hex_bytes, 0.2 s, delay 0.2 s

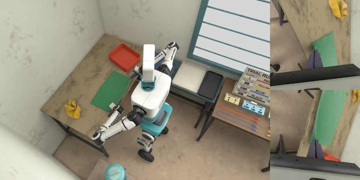R -107 1731 1207, -60 79 12, -76 -61 23, 3. L -302 1732 848, -42 80 43, -62 -60 51, 3. Base. Camera 2596, -4 85 52, 100 4 0

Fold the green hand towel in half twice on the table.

7E392B78D8F482B82EF6181593A78B8FA7E27DAF5B800800800
